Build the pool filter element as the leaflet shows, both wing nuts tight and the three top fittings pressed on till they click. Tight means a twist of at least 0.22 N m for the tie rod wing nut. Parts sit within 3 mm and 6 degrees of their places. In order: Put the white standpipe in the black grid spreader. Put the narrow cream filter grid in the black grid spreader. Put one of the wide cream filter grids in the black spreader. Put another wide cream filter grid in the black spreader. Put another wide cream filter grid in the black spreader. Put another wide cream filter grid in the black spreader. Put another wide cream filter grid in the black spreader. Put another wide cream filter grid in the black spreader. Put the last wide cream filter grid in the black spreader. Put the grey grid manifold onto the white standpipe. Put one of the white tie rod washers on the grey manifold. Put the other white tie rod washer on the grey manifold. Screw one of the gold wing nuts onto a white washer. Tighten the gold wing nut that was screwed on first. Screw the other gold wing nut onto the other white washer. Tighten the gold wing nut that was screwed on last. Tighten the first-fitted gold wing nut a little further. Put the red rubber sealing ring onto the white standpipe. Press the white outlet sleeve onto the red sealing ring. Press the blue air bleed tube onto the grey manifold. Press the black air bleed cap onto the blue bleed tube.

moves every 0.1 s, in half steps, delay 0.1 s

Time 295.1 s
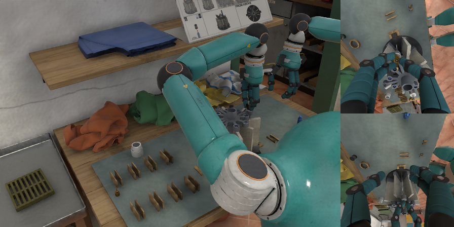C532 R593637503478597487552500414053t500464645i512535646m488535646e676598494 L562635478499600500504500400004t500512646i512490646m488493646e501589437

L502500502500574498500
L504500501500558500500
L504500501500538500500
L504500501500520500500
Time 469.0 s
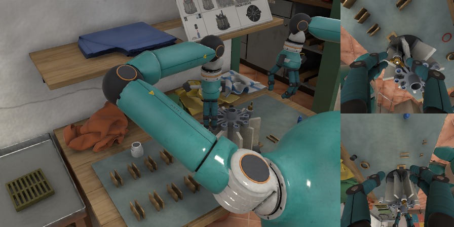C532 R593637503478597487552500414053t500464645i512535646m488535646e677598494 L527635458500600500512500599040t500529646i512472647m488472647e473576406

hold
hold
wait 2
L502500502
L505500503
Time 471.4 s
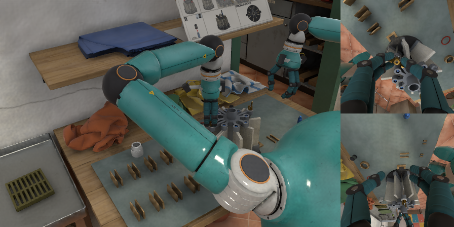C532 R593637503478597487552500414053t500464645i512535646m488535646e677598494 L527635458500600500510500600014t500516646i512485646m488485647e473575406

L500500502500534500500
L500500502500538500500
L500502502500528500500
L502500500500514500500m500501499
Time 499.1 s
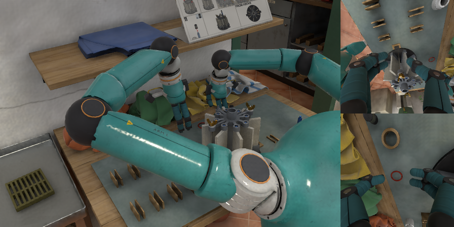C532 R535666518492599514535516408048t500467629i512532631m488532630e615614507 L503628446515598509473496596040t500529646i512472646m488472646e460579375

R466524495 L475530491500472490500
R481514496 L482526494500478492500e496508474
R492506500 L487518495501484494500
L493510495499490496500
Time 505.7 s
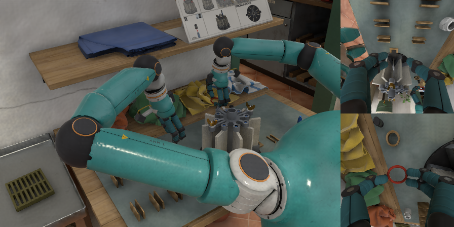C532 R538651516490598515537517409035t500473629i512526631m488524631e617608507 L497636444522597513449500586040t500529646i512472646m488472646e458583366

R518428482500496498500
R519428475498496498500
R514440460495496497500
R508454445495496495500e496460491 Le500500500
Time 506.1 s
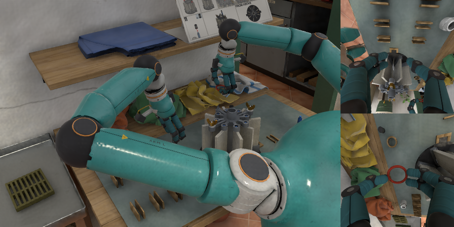C532 R542635512491599514539516409035t500473629i512526631m488524631e619599506 L497636444522597513449500586040t500529646i512472646m488472646e458583366

R504462434495494495500e493454487
R501466432493494495500e489464488
R501470430492494493500e491460486
R501474430493494495500e488460484
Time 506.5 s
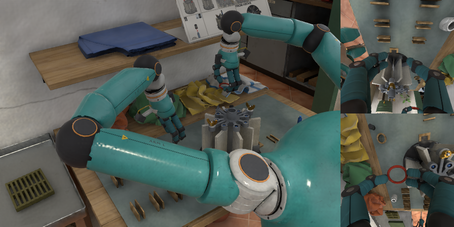C532 R543627497494599509543511410035t500473629i512526631m488524631e618591504 L497636444522597513449500586040t500529646i512472646m488472646e458583366

R502484428493494495500e487476488
R504494425490494494500e482490492
R504502423491492496500
R504516425493492495500
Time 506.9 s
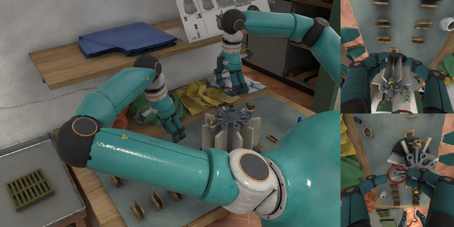C532 R544624481497600504548505412035t500473629i512526631m488524631e615585501 L497636444522597513449500586040t500529646i512472646m488472646e458583366

R503522438495494495500
R502524454495496497500
R502524471496496499500
R501524485 L500500500
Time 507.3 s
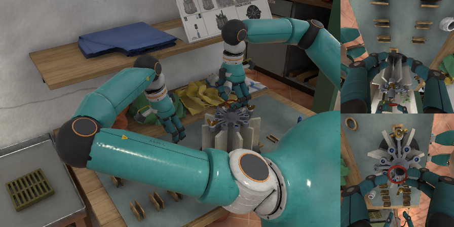C532 R544629469500600500551500414035t500473629i512526631m488524631e611586500 L497636444522597513449500586040t500529646i512472646m488472646e458583366

R501516494
hold
hold
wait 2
R500502502504500499500
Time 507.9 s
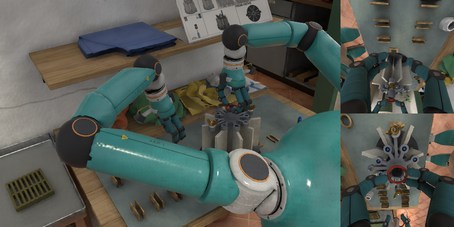C532 R544632467500600500552500415035t500473629i512526631m488524631e610588501 L497636444522597513449500586040t500529646i512472646m488472646e458583366

R498504502508500498500
R498506500
R500506500
R502508500
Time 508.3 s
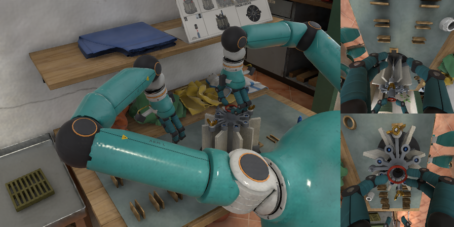C532 R544633468501600503552502415035t500473629i512526631m488524631e609588500 L497636444522597513449500586040t500529646i512472646m488472646e458583366

R502508500
R500506500
R500506500
R500506500
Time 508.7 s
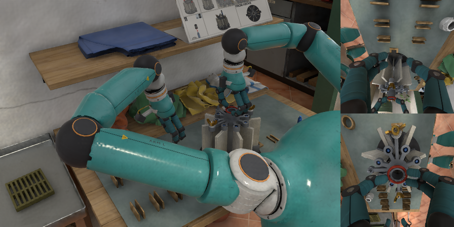C532 R545634468501600503552502415035t500473629i512526631m488524631e609588501 L497636444522597513449500586040t500529646i512472646m488472646e458583366

R500506502
R498506500
R500506500
R500504500
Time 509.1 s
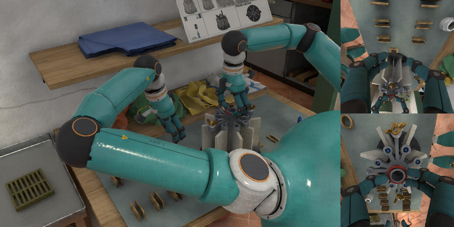C532 R544636468501600503552502415034t500473629i512525631m488524631e609589501 L497636444522597513449500586040t500529646i512472646m488472646e458583366

hold
hold
R500504500
R500510500e500496498
R500512500
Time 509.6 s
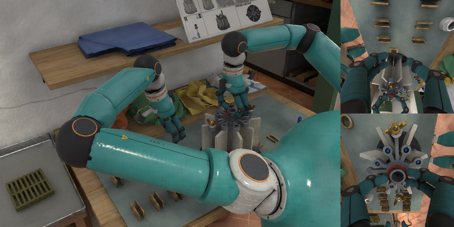C532 R544636468501600503552502415034t500473629i512525631m488524631e609590501 L497636444522597513449500586040t500529646i512472646m488472646e458583366

R500510500
R500510500
R500512500i500497499m500498499
R500510500
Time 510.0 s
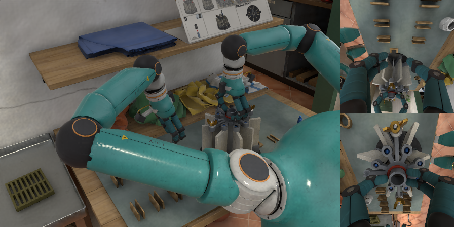C532 R544639468501600503552502415034t500473629i512525631m488524631e609590501 L497636444522597513449500586040t500529646i512472646m488472646e458583366

R500508500
R500506500t500503499
R500506500
Rm500498499
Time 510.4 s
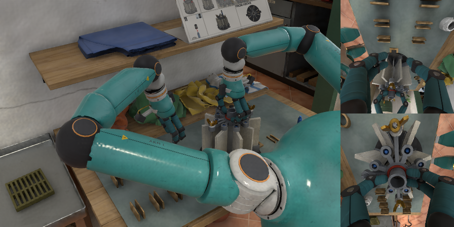C532 R544640468501600503552502415034t500473629i512525631m488523630e609591501 L497636444522597513449500586040t500529646i512472646m488472646e458583366

Ri500497499
Rt500504499m500498499
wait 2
Rt500502500i500498500m500499500 Lt500509500i500492500m500491500
Rt500499500i500499500m500499500 Lt500511500i500489500m500489500
Rt500498500i500502500m500502500
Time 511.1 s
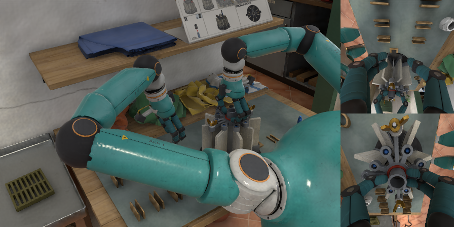C532 R544640468501600503552502415034t500473629i512525631m488523630e609591501 L497636444522597513449500586052t500536646i512466646m488466646e458583366

Rt500497500i500503500m500503500
Rt500495500i500505500m500505500
Rt500494500i500506500m500507500
Rt500496500
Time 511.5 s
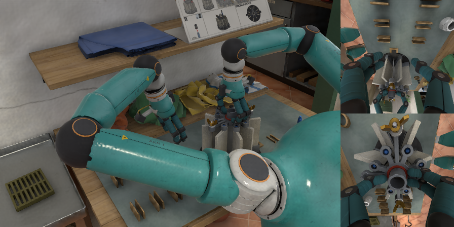C532 R544641468501600503552502415041t500469629i512528630m488527630e609591501 L497636444522597513449500586061t500540646i512461646m488462646e458583366

hold
R500498500
R500494500
R500486500
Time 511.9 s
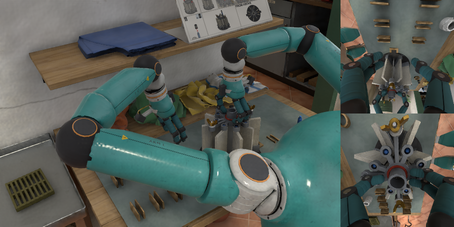C532 R544640468501600503552502415048t500466629i512532630m488531630e609591501 L497636444522597513449500586061t500540646i512461646m488462646e458583366

R500478500
R500470500 L495502505500500502500
R500466500498500500500 L485506514501498506500
R508460507496500501500 L471510525500496510500
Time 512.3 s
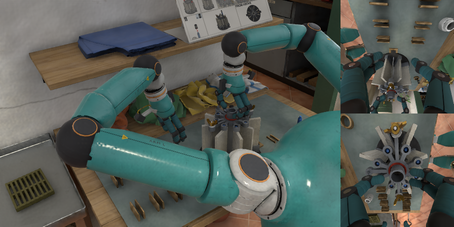C532 R544635468500600503552502415048t500466629i512532630m488531630e609589501 L496636444521597513449499586061t500540646i512461646m488462646e458583366

R524456517495500503500 L459514538501494514500
R541462528493500506500 L452516543502494518500
R557476535493500506500e575498514 L452518543500494518500
R562486540495500507500e585502514 L450518544500494518500e506494538
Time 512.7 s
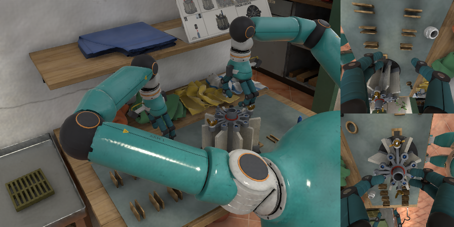C532 R552627473497600498552500415048t500466629i512532630m488531630e621587503 L485640454508599514446492584061t500540646i512461646m488462646e458584374

R562490540495500507500e586506510 L450518544502492518500
R562496540495500505500 L452516543502492518500
R562502540495500505500 L454524543500494516500
R562508540496500509500 L459530544501494512500
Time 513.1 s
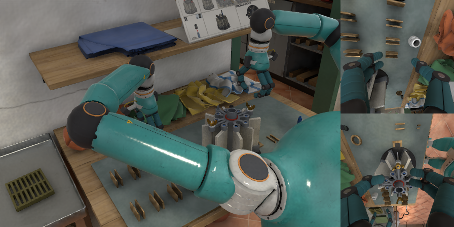C532 R564625480492600495552500415048t500466629i512532630m488531630e635588504 L476644462496599515443486581061t500540646i512461646m488462646e459583380

R562520538494500510500 L465542538501492506500
R562528538494500510500 L469550536500492502500
R557530536494500510500 L471552535500492500500
R553530535494500510500e584512473 L474550532500494500500
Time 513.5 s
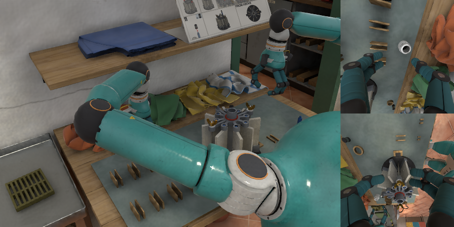C532 R577630489485598491552500415048t500466629i512532630m488531630e655593503 L468653470492599514439484578061t500540646i512461646m488462646e460587388

R548528530493500508500 L477544528500494500500
R538522524495500507500 L482534522
R529516518497500505500 L487530515500496500500
R517508511 L492516510
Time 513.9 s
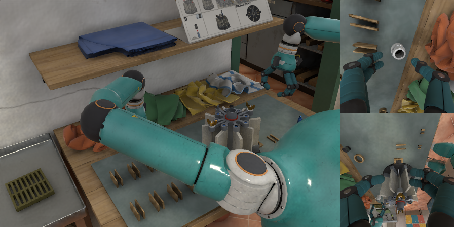C532 R587635495479597487552500415048t500466629i512532630m488531630e671596497 L464662476492599513436485575061t500540646i512461646m488462646e460591395

hold
hold
R500500500 L500500500
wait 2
L498504502498500498500t500498500i500502500m500502500
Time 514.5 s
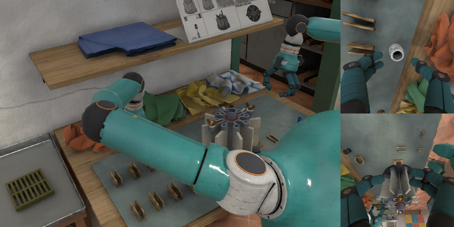C532 R588636496478597487552500415048t500466629i512532630m488531630e673596495 L463663477491599513435484575061t500540646i512461646m488462646e461592396

L497512507495500497500t500490499i500507500m500507500
L496520509493500495500t500497500i500502500m500502500
L496526509490500494500t500489498i500509499m500509499
L496528509490500492500t500502500i500500501m500499500
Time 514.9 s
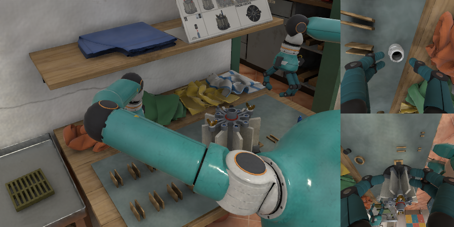C532 R588636496478597487552500415048t500466629i512532630m488531630e673596495 L462666478493599510435488575052t500534645i512465646m488465646e461594399

L497528507490500494500i500499500m500499500
L498522502491500496500
L498514500493500497500
L498506500
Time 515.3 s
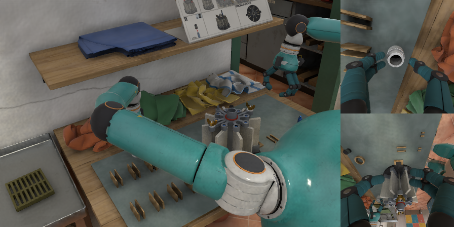C532 R588636496478597487552500415048t500466629i512532630m488531630e673596495 L462671479498600503435497576052t500535645i512465647m488466646e463598404

hold
hold
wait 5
L500500498t500497500i500503500m500503500
L499500496t500495500i500505500m500505500
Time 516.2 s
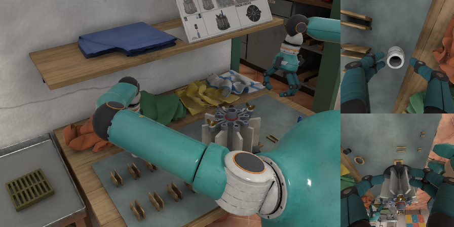C532 R588636496478597487552500415048t500466629i512532630m488531630e673596495 L462672479499600501435498576053t500536645i512465646m488466646e463598405

L499500496
Lt500496500i500505500m500504500
Lt500496500i500505500m500504500
Lt500496500i500505500m500504500
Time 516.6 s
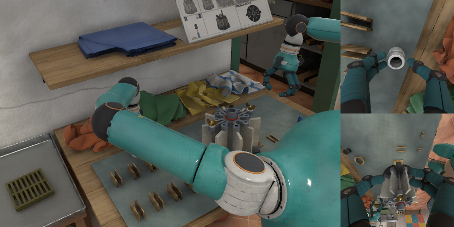C532 R588636496478597487552500415048t500466629i512532630m488531630e673596495 L461672479499600501435498576044t500531645i512469646m488470646e463598405

Lt500496500i500505500m500504500
Lt500496500i500505500m500504500
Lt500496500i500505500m500504500
Lt500496500i500504500m500504500
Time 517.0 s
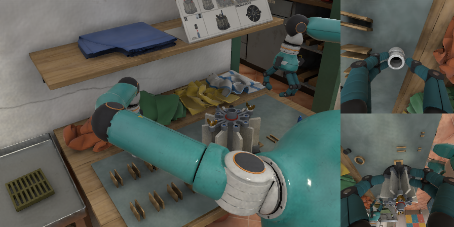C532 R588636496478597487552500415048t500466629i512532630m488531630e673596495 L461672479499600501435498576034t500526645i512475646m488475646e463598405

Lt500496500i500505500m500504500
Lt500501500i500505500m500504500
Li500505500m500500501
L500498500502500502500t500491497i500506498m500505498
L500494498505500503500t500480493i500510496m500511496
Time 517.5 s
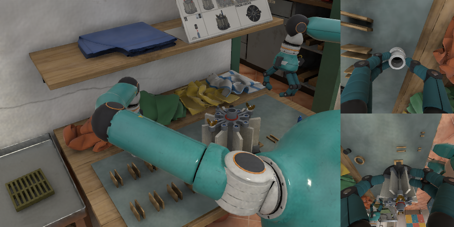C532 R588636496478597487552500415048t500466629i512532630m488531630e673596495 L461672479499600501435498576030t500526646i512480647m488478647e463598404

L501488496507500505500t500474490i500516494m500517494
L503484495510500506500t500477491i500518493m500517494
L505480493511500506500i500519492m500519493
L506476490511500506500
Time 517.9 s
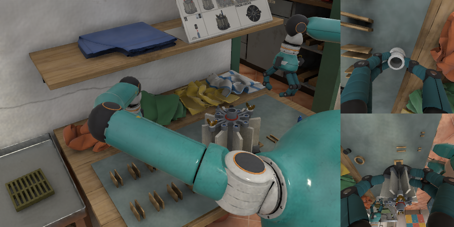C532 R588636496478597487552500415048t500466629i512532630m488531630e673596495 L462670478495600506435492576026t500521645i512479647m488478646e462596401

L510470490509502504500
L516462488e500474482
L524448487502502502500
L529436483500502502500
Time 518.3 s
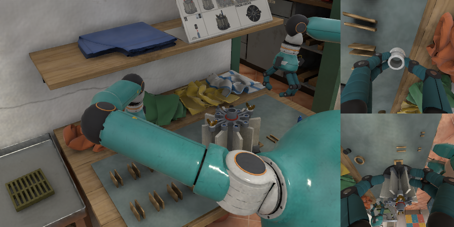C532 R588636496478597487552500415048t500466629i512532630m488531630e673596495 L464662476492599513436485575025t500521645i512479647m488478646e461590394

L531428483500504502500
L533430482
L540434485500504500500
L549438489
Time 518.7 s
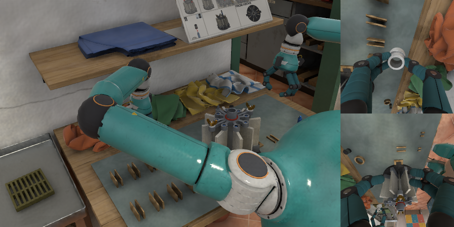C532 R588636496478597487552500415048t500466629i512532630m488531630e673596495 L470649472491599514438484576025t500521645i512479647m488478646e461585391

L556446492496504499500
L562448492495504497500e519468512
L562450492495504497500
L560450493495504497500
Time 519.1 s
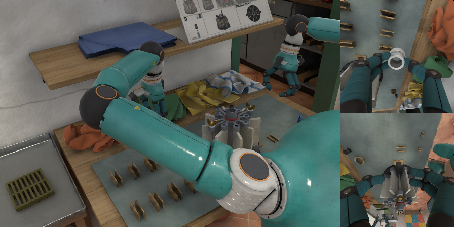C532 R588636496478597487552500415048t500466629i512532630m488531630e673596495 L482636470492599513440485579025t500521645i512479647m488478646e464579391

L560450495493506497500
L562448494493506497500
L562448494495504497500
L562450494495504497500
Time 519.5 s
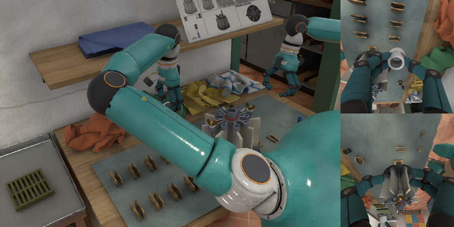C532 R588636496478597487552500415048t500466629i512532630m488531630e673596495 L495625468494599509443490581025t500521645i512479647m488478646e469573395

L567460495495504497500
L571470499495504497500
L576486502495504497500e535478529
L579498503496504499500
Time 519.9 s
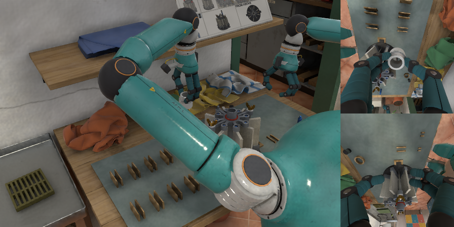C532 R588636496478597487552500415048t500466629i512532630m488531630e673596495 L512616467497600505445494583025t500521645i512479647m488478646e477567402

L579504503496504499500
L579504503495504497500
L578504501
L578506501497502497500
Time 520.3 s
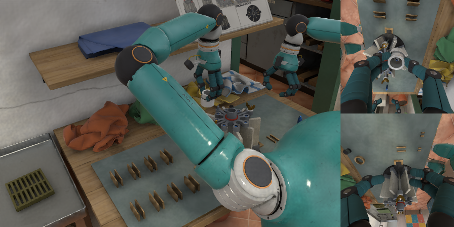C532 R588636496478597487552500415048t500466629i512532630m488531630e673597495 L529617468498600502448497585025t500521645i512479647m488478646e485565410

L568510501497504497500
L554516502497502497500
L535520502t500479492i500520492
L520522500
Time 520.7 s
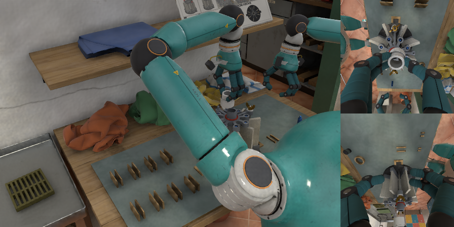C532 R588636496478597487552500415048t500466629i512532630m488531630e673597495 L543619468500600500449500586025t500521645i512479647m488478646e491564416

L508514500
L502504500
hold
hold
hold
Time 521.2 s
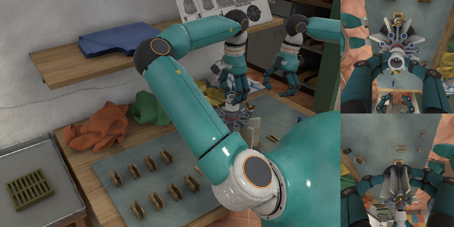C532 R588636496478597487552500415048t500466629i512532630m488531630e673597495 L545622468500600500449500586025t500521645i512479647m488478646e491565416

hold
L500500500
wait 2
L500502500494500501500
L498504502490500500500
L498506502
L498506500
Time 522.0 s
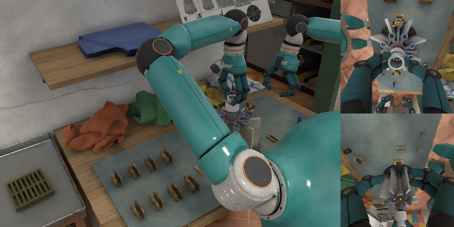C532 R588636496478597487552500415048t500466629i512532630m488531630e673597495 L545622468500600495449504586025t500521645i512479647m488478646e492566418

L500506500
L500506500
L500506500
L500506500
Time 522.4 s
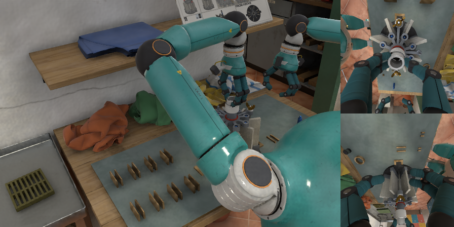C532 R588636496478597487552500415048t500466629i512532630m488531630e673597495 L545623468500600496449504586025t500521645i512479647m488478646e492566418

L500506500
L500504500
L500502500
hold
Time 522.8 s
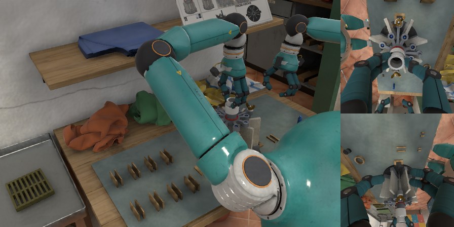C532 R588636496478597487552500415048t500466629i512532630m488531630e673597495 L545625468500600496449504586022t500519644i512481646m488479646e491567418

Li500520491
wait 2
L498502500502500498500t500484494i500518492m500517494
L498506500503500495500t500485495i500517493m500516495
L498508500t500486495i500516493m500515495e490500494
L498508500t500487496i500515494m500514496e497498497
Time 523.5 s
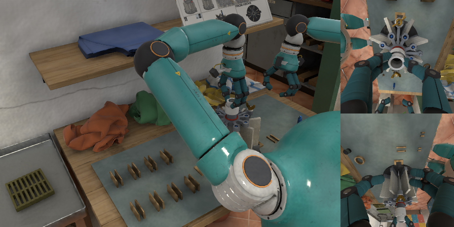C532 R588636496478597487552500415048t500466629i512532630m488531630e673597495 L545625468502600496449504586023t500520645i512481646m488479646e490567418

L498510500m500513496e498500498
L498512500t500488496e498504500
L500508500i500514494m500512496
L500508500
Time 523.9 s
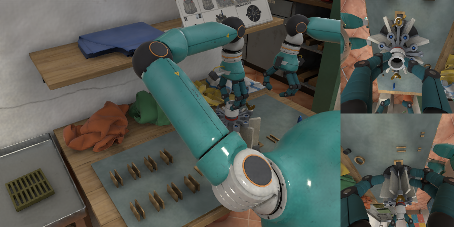C532 R588636496478597487552500415048t500466629i512532630m488531630e673596495 L544627468502600497449504586023t500520645i512481646m488479646e490567418

L500506502
L500506502
L500506500
hold
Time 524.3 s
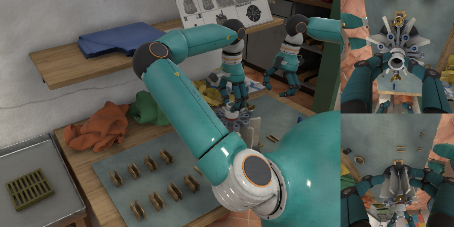C532 R588636496478597487552500415048t500466629i512532630m488531630e673596495 L544629468502600497449504586023t500520645i512481646m488479646e490568418

L498502502
hold
hold
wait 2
L500504502t500486494i500516493m500514495
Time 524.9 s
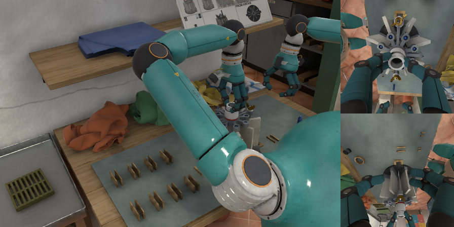C532 R588636495478597487552500415048t500466629i512532630m488531630e673596495 L544629468502600497449504586023t500520645i512481646m488479646e489568418

Lt500485494m500515495
L498506502i500517493
L498506502
L498508502
L498508502
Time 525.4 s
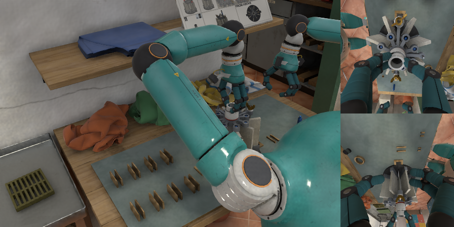C532 R588636495478597487552500415048t500466629i512532630m488531630e673596495 L544629468503600497449504586023t500520645i512481646m488479646e489568418

L498508502500500500500
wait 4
L498510502
L498512502
hold
L498514502
L498516502
hold
hold
Lt500483493i500514495
hold
hold
L500516502
hold
hold
L500512502
L500508502
L500504502
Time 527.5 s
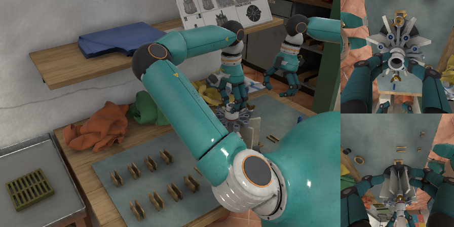C532 R588636495478597487552500415048t500466629i512532630m488531630e673596495 L544629468503600496449505586023t500519644i512480646m488479646e489569418

L500502502
L500500500
L500498500
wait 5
Lt500492497i500508498m500508498
L500500502t500499500i500501500m500501500
Lt500502500i500498500m500498500
Lt500503500i500497500m500497500
